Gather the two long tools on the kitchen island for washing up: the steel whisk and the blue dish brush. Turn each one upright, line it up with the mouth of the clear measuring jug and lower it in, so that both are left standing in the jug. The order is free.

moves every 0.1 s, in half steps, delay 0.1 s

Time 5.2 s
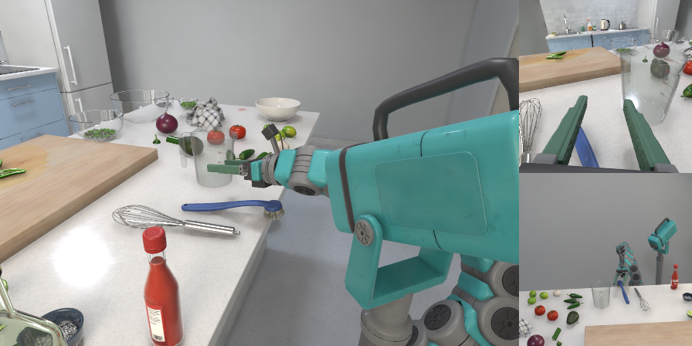C525 R476580434418522553556513582050e593574383

R472520470500480470500
R478522479500480471500
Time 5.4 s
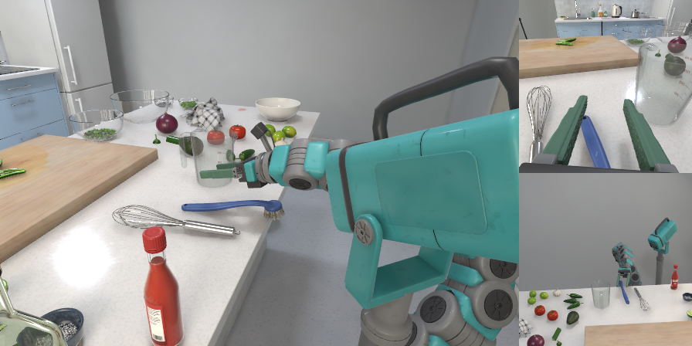C525 R472582429417534544549506587050e589574396

R484526482498478471500
R492524488497478472500
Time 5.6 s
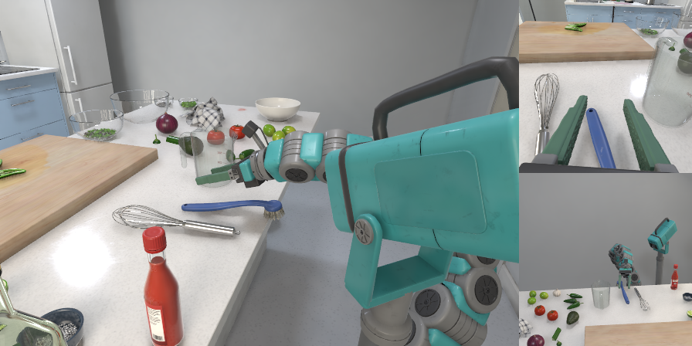C525 R470585427417543536541502591050e586574403

R497526488494478473500
R501520494495482478500
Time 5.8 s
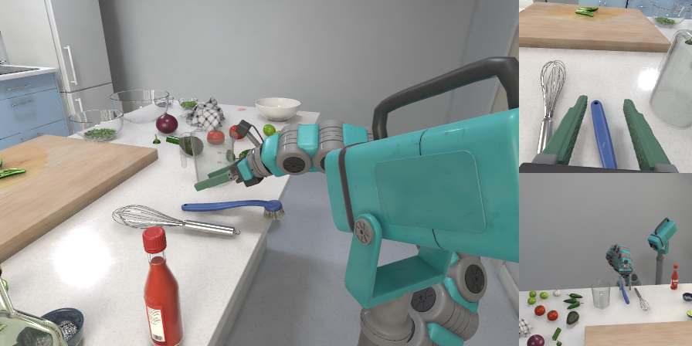C525 R470588426419552528533501594050e583575410

R500514496498488486500
R501506498499494493500
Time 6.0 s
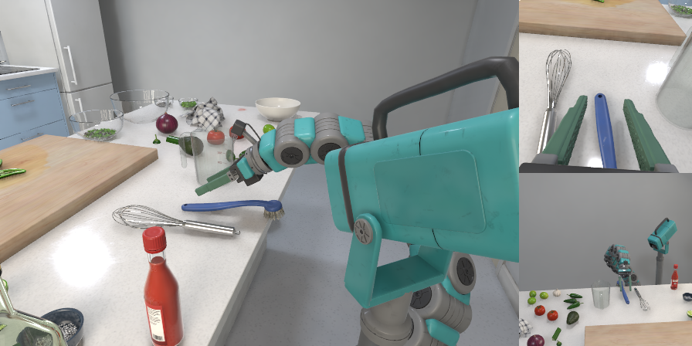C525 R470590425421556523527500596050e581575413

hold
hold
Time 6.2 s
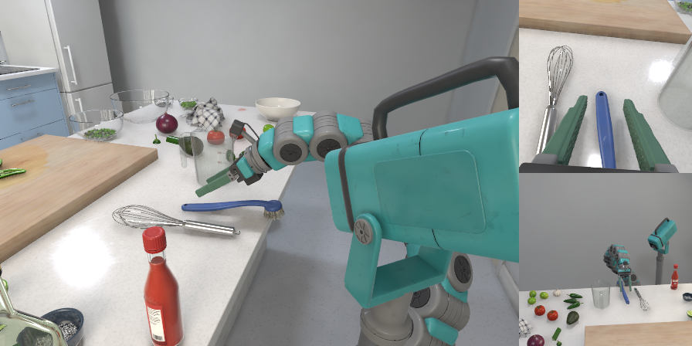C525 R470590425421557521526500596050e580575413

R500510500500500491500
R497520501497496483500
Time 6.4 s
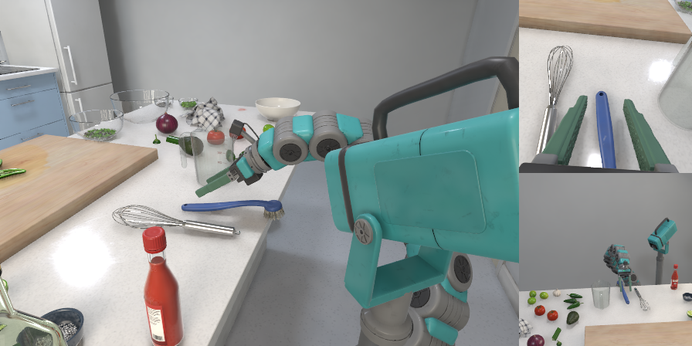C525 R470590425422558522527500596050e580575413

R495528502495494478500
R497530503494496475500
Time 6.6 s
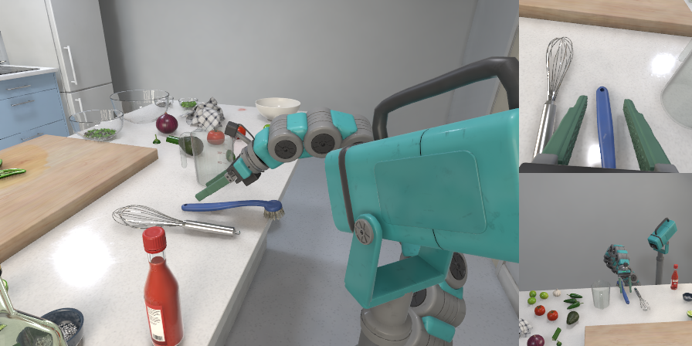C525 R469593425426564519524500597050e577574414

R500534500496498479500
R500534500499498487494
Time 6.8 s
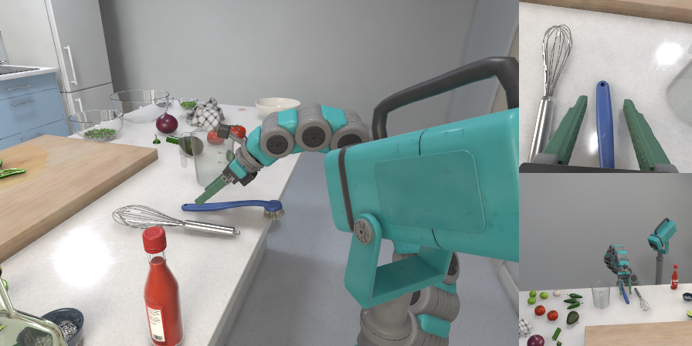C525 R469597425432571516523500597050e573573416

R499530502
R499524502
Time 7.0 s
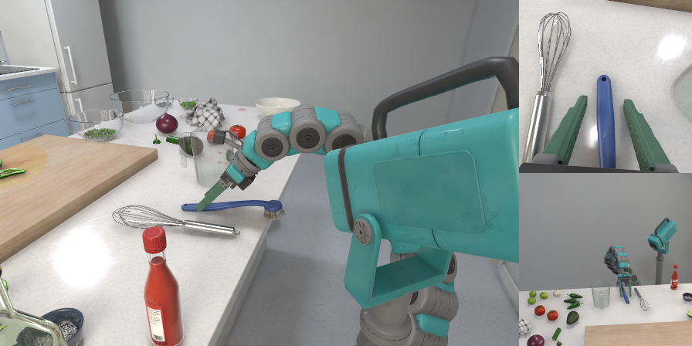C525 R468601426434574515522500598046e570573416

hold
R501504498
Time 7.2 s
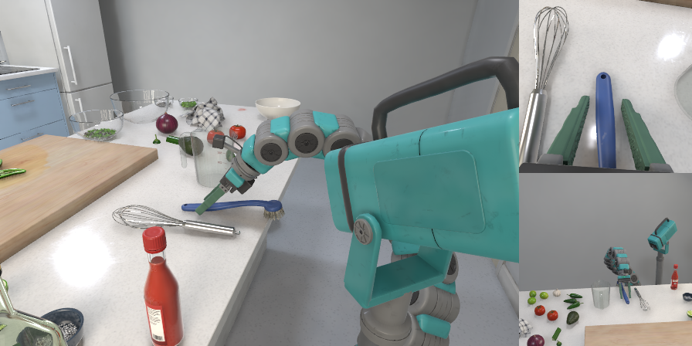C525 R468603426434574515522499598044e570574416

hold
R501500498498500499460
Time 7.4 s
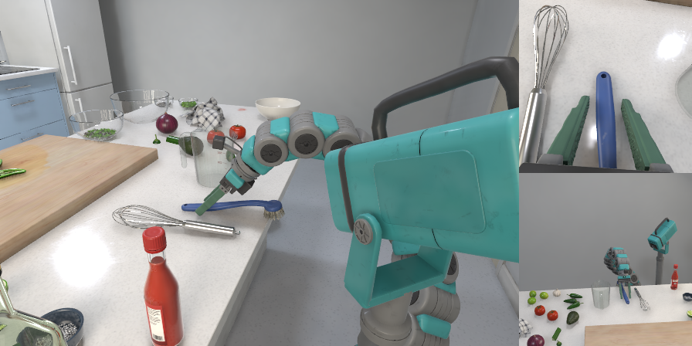C525 R468603426434574515522499598044e570574416

R503498499498500499460
R502498501500500500465
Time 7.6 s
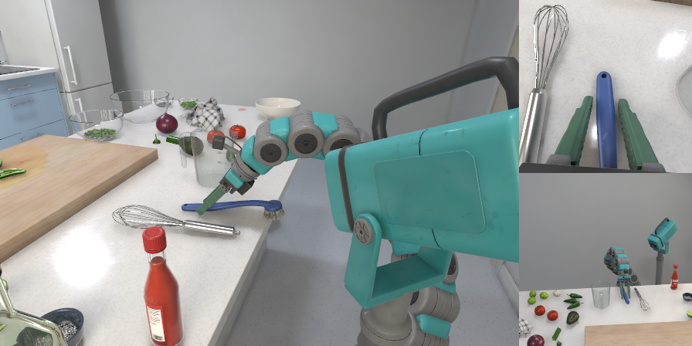C525 R468603426435574515522500598027e570574417

hold
hold
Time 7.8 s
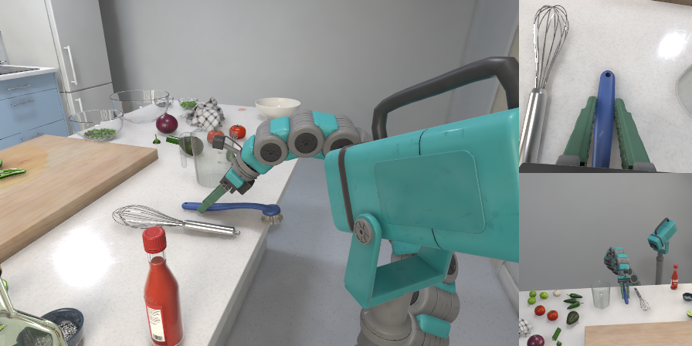C525 R468603426435574515522500598024e570574417

R501500498
R488498501
R469494506
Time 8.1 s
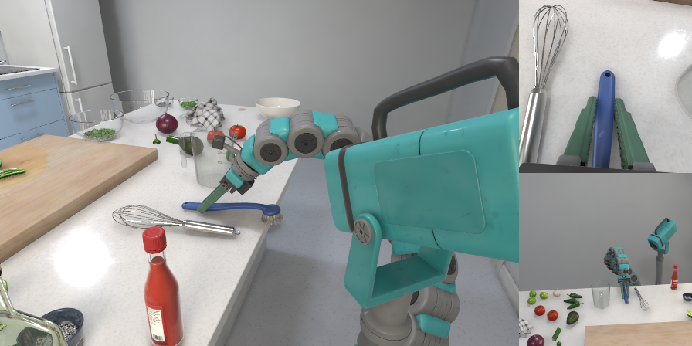C525 R468603426435574515522500598024e570574417

R451496511
R442498513
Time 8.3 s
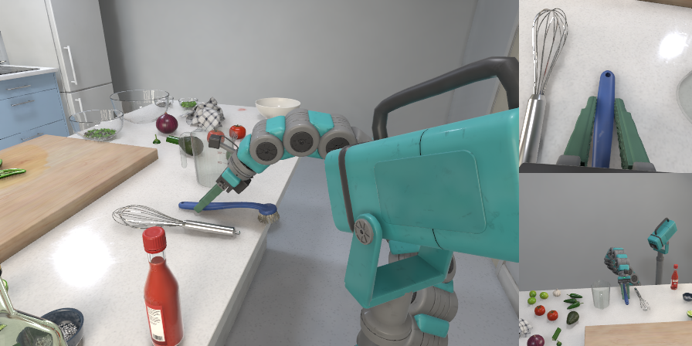C525 R464603426435575514522500598024e564573416

R453498512
R478498505
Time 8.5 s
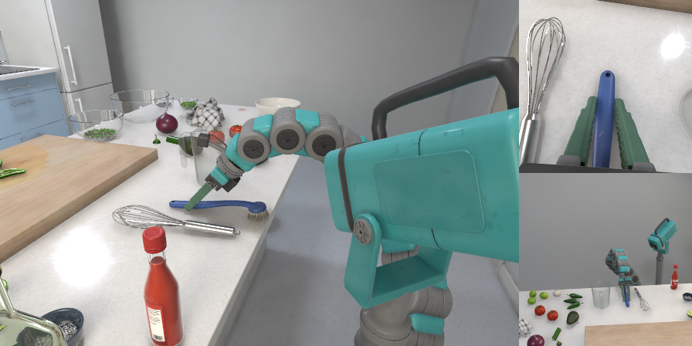C525 R459603428435575514522500598024e561572416

hold
hold
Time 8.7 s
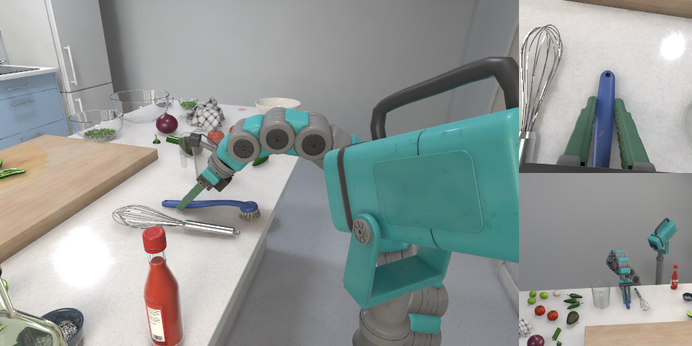C525 R455603428435574515522500598024e558572416

hold
hold
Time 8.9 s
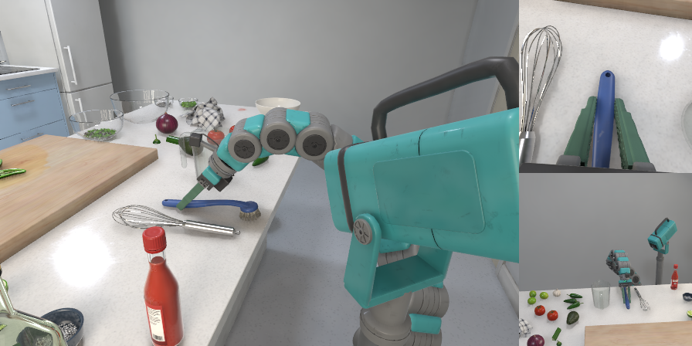C525 R455603429435574515522500598024e558572416

hold
R503496497
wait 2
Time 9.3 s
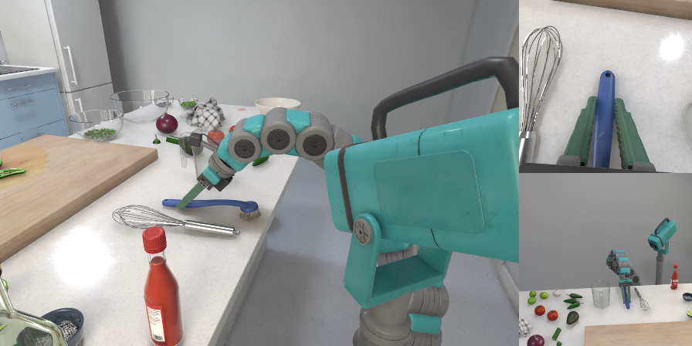C525 R456603428435574515522500598024e558572416

R502498501
hold
R502496501500500500509
R505482504502502501500
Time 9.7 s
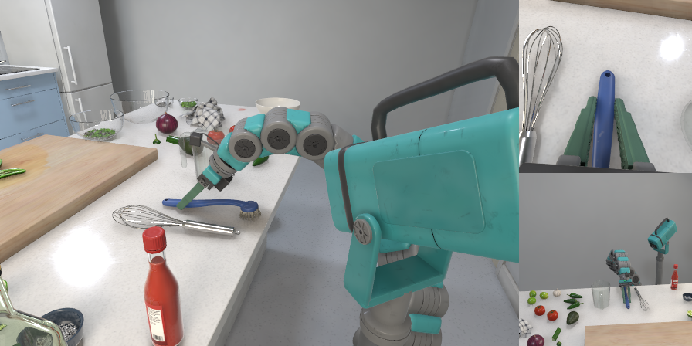C525 R456602428435574515522500598024e558572416

R509462509501506503500
R520436513502512505500
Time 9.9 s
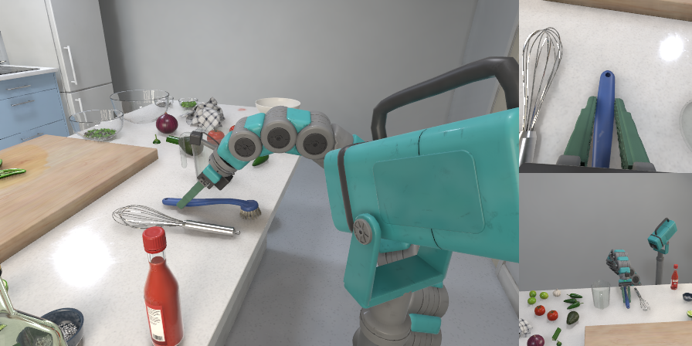C525 R456601429434574516522499597024e558571415

R531416518503518508500
R542412514503518508509
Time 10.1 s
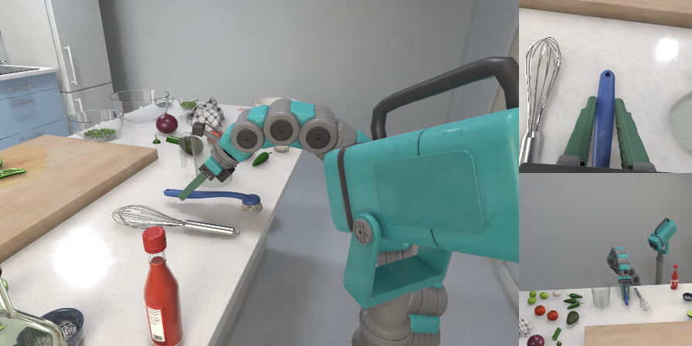C525 R458594430434573518526500596025e559568413

R549414509502518510509
R557420504504518511500e539474467
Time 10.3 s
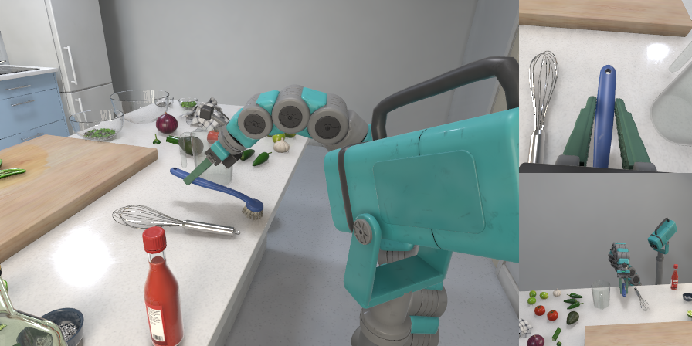C525 R463582432433570525535500594025e564562407

R565430496505518509500e544476465
R571438488504518506500e549478458
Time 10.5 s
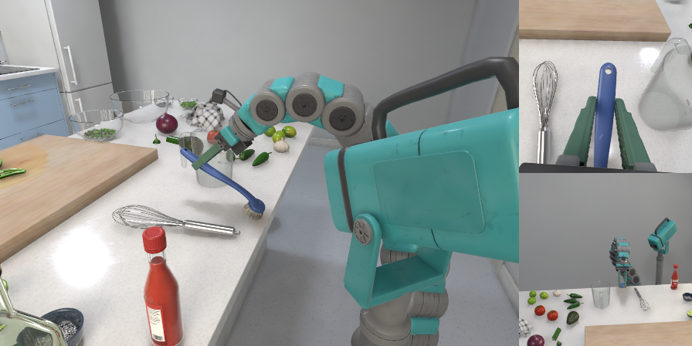C525 R470574432432566531541500591025e569560403

R572444482504518506500e550482457
R561460481504514506500
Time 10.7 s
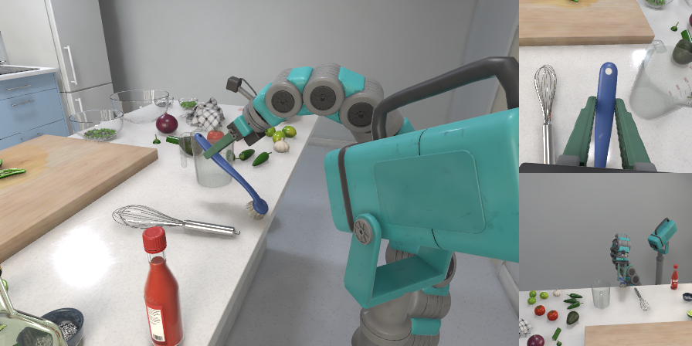C525 R476569431432565535546500589025e572559401

R544478485503510503500
R524492491
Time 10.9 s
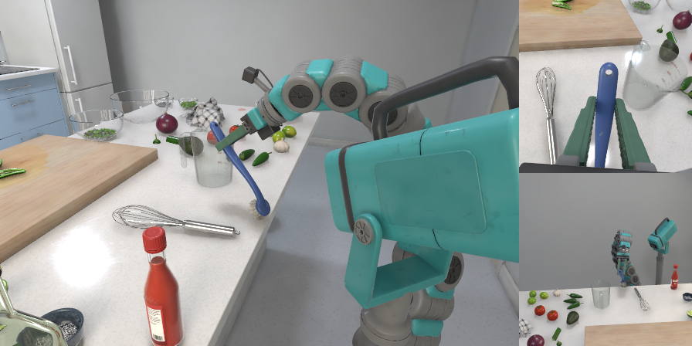C525 R484563429433562541552500586025e579557395

hold
hold
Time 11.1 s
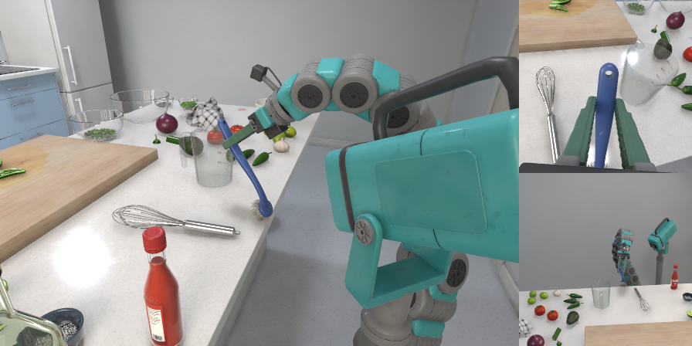C525 R486563428433562542553500585025e580557395

hold
hold
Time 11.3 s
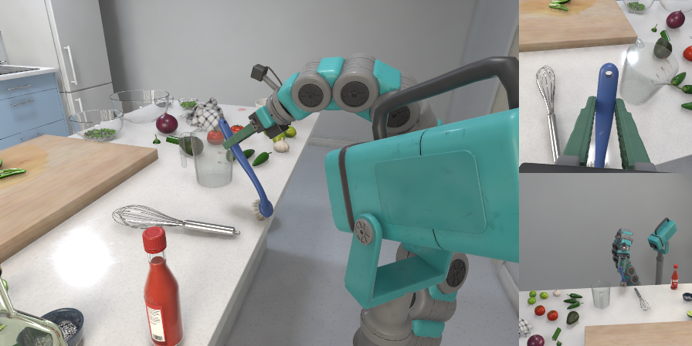C525 R486563428433562542553499585025e579557395

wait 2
R499500502
hold
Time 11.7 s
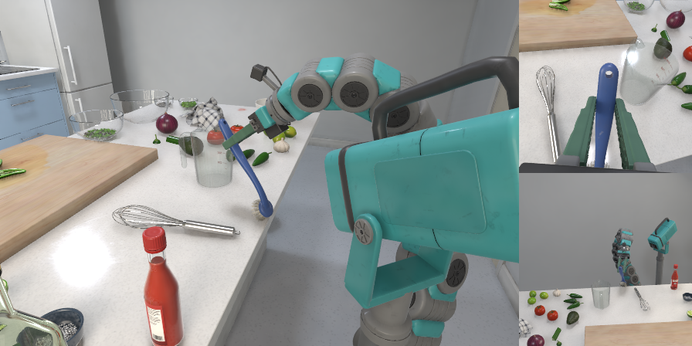C525 R486563428433562542553499585025e579557395

hold
hold
R499476502509500515490
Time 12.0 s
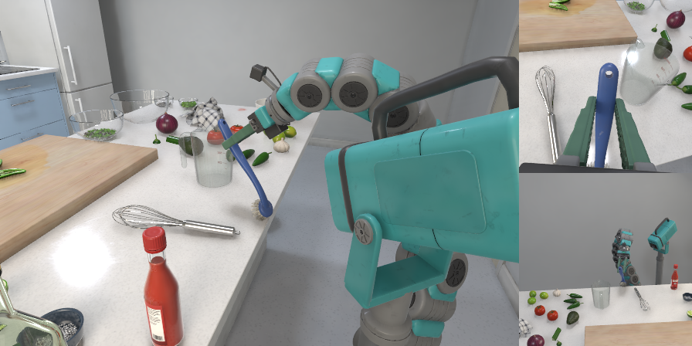C525 R485563428433562542553499585025e579557395

R498452504515502526500
R500426509515506526500
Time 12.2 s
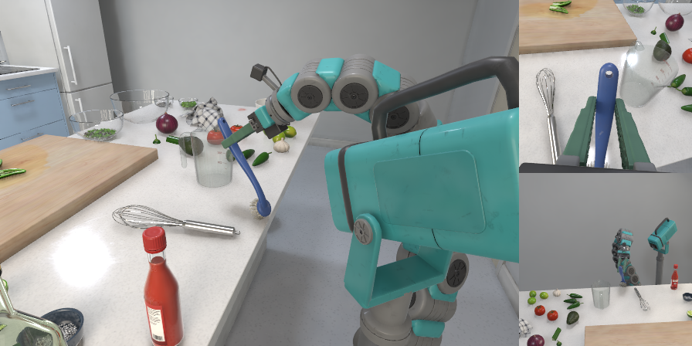C525 R485561428431558544553499585025e581558394

R499408517513510521500
R494402528513512519500
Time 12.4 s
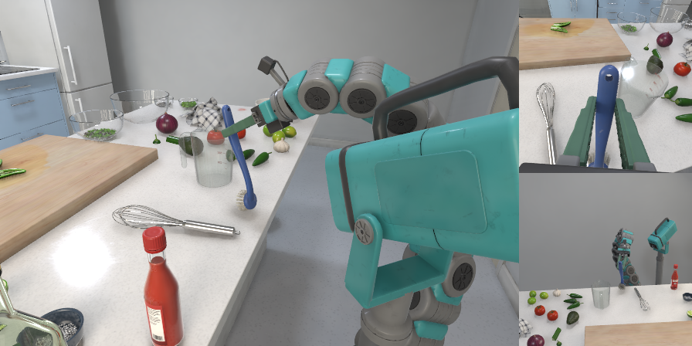C525 R485554429427549548555500584024e583557392

R493406541513514521500
R490412552513516521500
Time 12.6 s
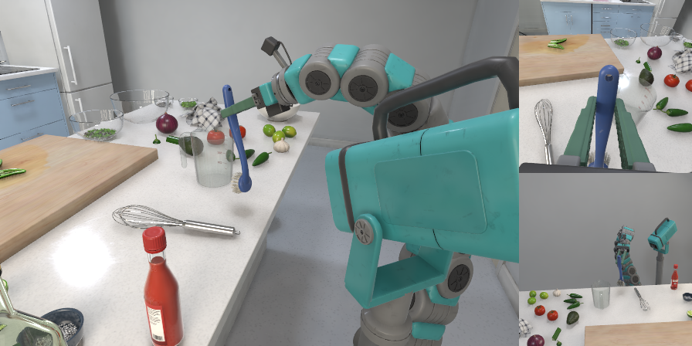C525 R484543432426542553558500581024e580555389

R492416562513516521500
R489424569513516521500
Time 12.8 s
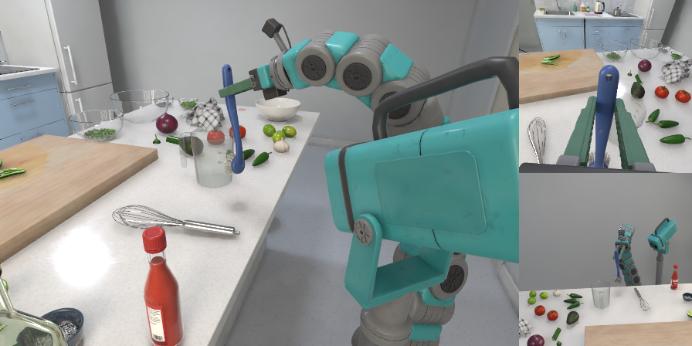C525 R483532439427533560564501577024e573552387

R488432576512514523500
R489442583509514524500
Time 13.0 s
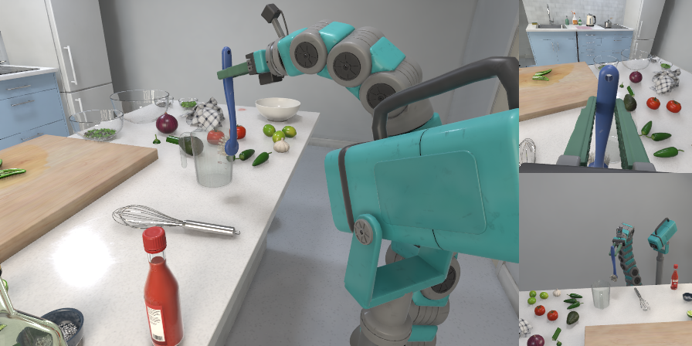C525 R482526444428528563567502575024e570552387

R488456587507514523500
R489474578505514522500
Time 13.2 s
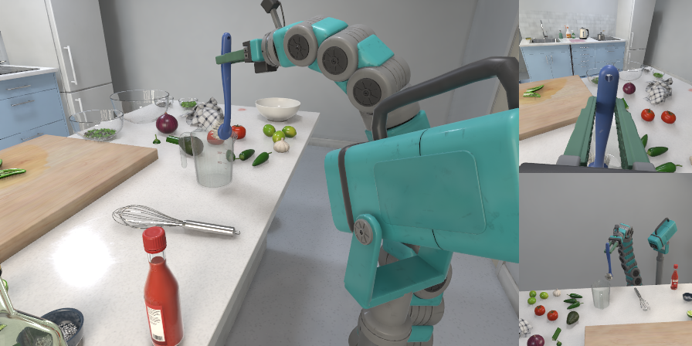C525 R480519453429520567570506571024e566552389

R493488565504510521500
R497498547500506515500
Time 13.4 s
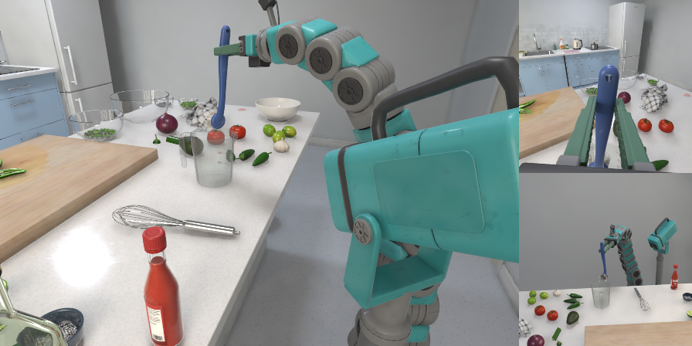C525 R479516462431513571573510568024e562553392

R500502530498504510500
R501502513499502506500
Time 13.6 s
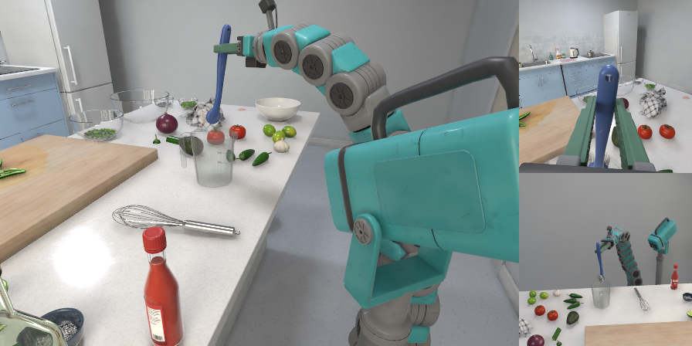C525 R478516468433509573574516566024e561554395

hold
hold
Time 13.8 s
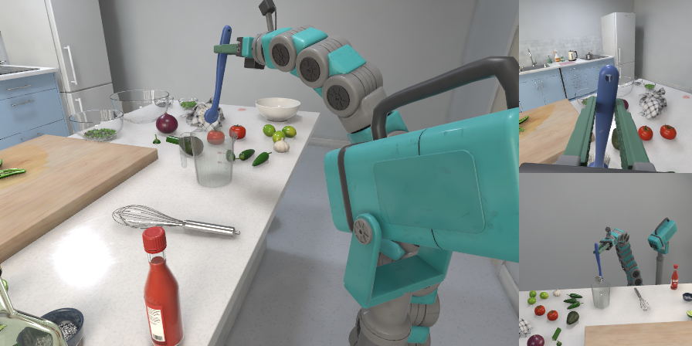C525 R478517469433508574574517565024e562554395

hold
hold
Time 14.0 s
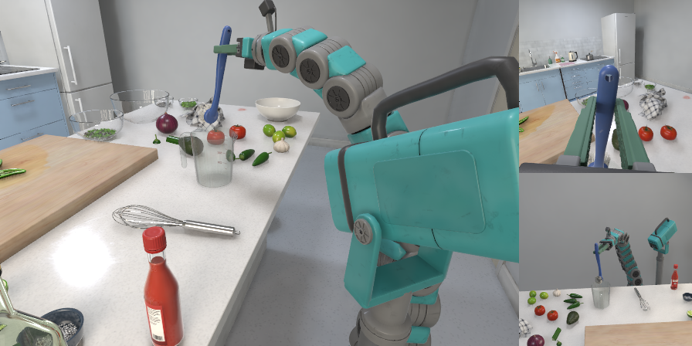C525 R478517469433508574574517565024e562554395

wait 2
R504496500
hold
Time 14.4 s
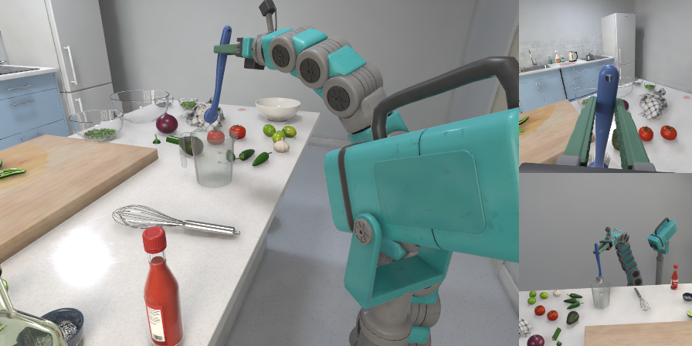C525 R478517469433508574574517565024e562554395

hold
hold
R504506500494500495500
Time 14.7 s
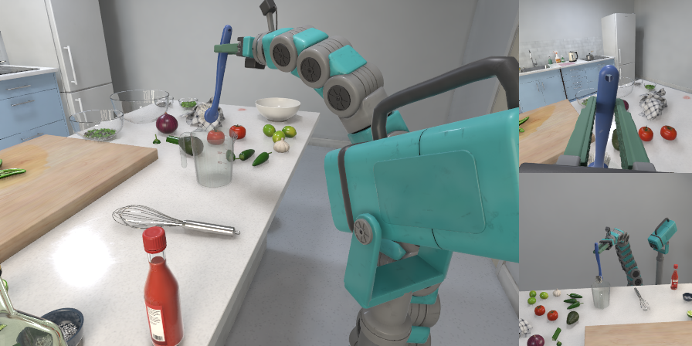C525 R478516469433508574574517565024e562554395

R506516496489498491500
R502536495487498490500
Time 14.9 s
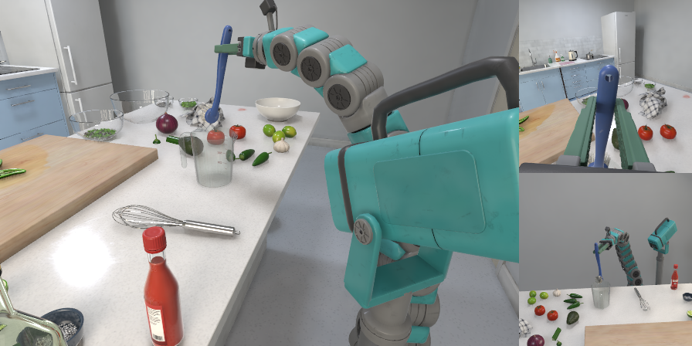C525 R478517469432512573574517566024e560554395

R504554500488498492500e521510516
R507572503489498495500e545520527
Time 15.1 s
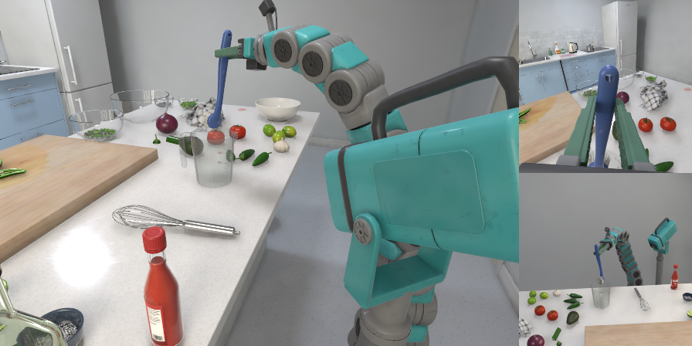C525 R478522468433517572574518565024e563555396

R509582504492498499500
R510580502494498499500
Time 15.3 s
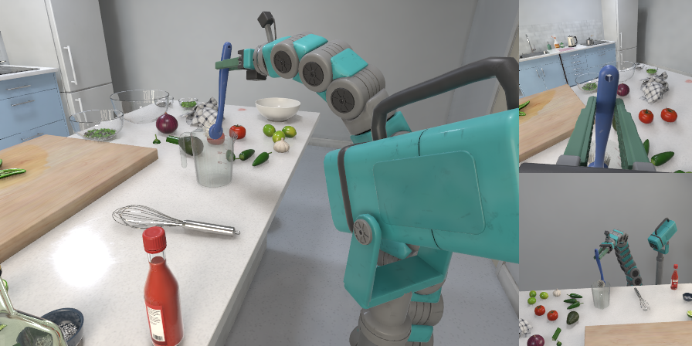C525 R479528469433519571574519565024e566556398

R510576498494496499500
R510568498495496502500
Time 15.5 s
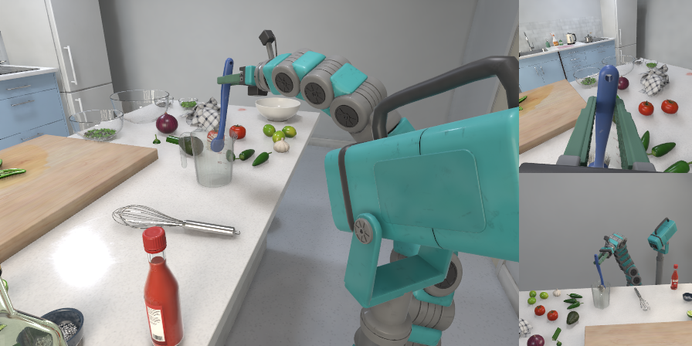C525 R479537469433520571574520564024e572559399

R507558499
R508552501496498500500
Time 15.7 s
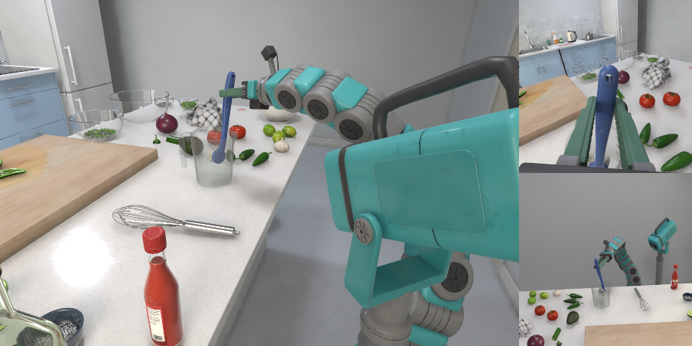C525 R480545469432521570573521565024e576562400

R506548501496498500500
R506538501
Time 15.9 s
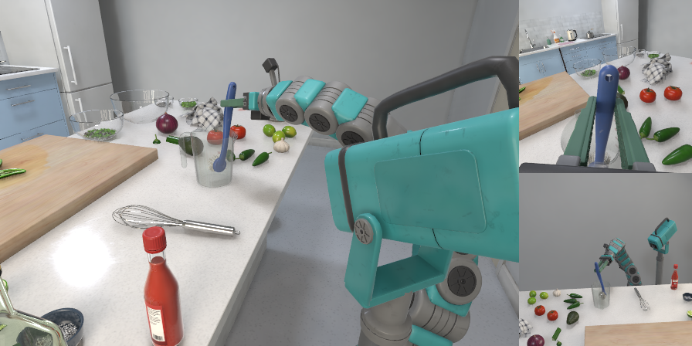C525 R481551468432521570573522565024e579565400

R504530500498500499526
R502516501
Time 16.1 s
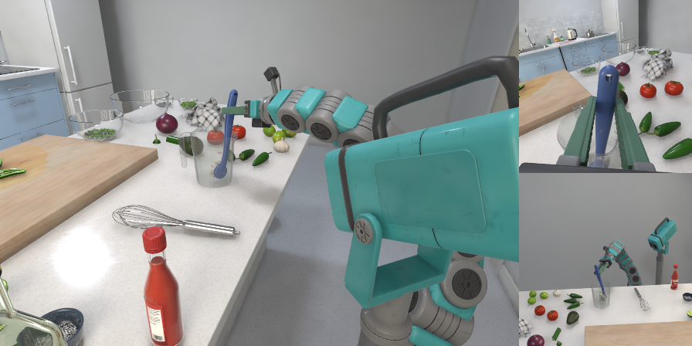C525 R482556469432521570573523565024e581566400

R502504501
hold
